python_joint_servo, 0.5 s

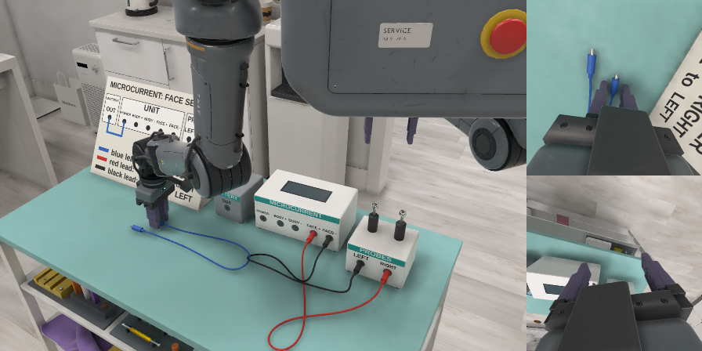R joints 17 -6 -23 81 8 -99 16, 501 -65 974, 0 0 -100, 0 -100 0, 94. L joints 6 3 38 67 9 -69 22, 361 520 798, 3 8 -100, 94 -35 0, 26. Torso joints 627. Base. Camera -560 128 1549, 83 10 -55, 10 -99 -4
right.servo_j([0.297, -0.104, -0.399, 1.413, 0.141, -1.728, 0.271])
right.gripper.move(0.094)
left.servo_j([0.098, 0.059, 0.667, 1.174, 0.164, -1.209, 0.385])
left.gripper.move(0.026)
torso.move(0.627)
base.move(0.000, 0.000, 0.000)

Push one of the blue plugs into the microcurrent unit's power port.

left.servo_j([0.099, 0.060, 0.672, 1.163, 0.160, -1.198, 0.383])
left.gripper.move(0.000)
